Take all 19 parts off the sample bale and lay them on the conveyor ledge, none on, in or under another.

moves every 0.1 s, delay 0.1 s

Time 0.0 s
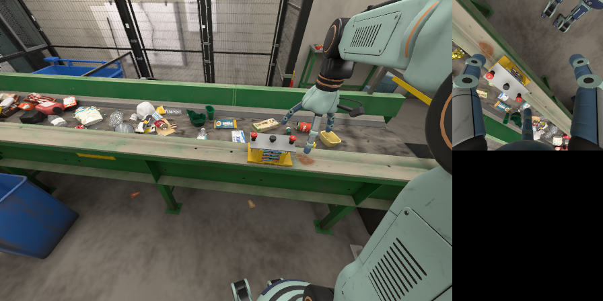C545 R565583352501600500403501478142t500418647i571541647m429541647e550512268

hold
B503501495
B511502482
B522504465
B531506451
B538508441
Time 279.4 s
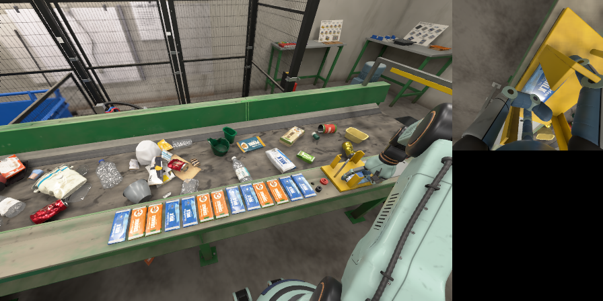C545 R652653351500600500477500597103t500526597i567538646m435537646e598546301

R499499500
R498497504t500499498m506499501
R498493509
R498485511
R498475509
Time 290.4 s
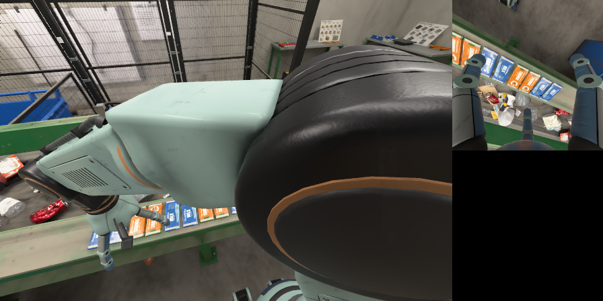C545 R439613289500600500402500478142t500418647i571541647m429541646e516518265

done
